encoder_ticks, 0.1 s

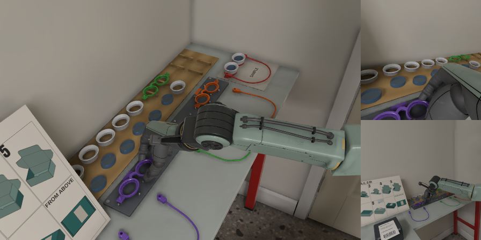R joints -21 -6 105 -27 -64 78, 563 121 777, 29 31 -91, 72 -69 0, 24, tips 20 26 149, 20 85 150, 8 54 76, -14 52 67. Torso joints 655. Base. Camera 218 587 1428, 36 -66 -66, -88 -47 0
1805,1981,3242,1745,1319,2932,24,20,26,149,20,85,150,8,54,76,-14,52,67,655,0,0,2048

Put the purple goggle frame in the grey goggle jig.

1805,1981,3241,1744,1319,2933,10,20,36,146,21,76,148,8,53,76,-13,52,67,655,0,0,2048
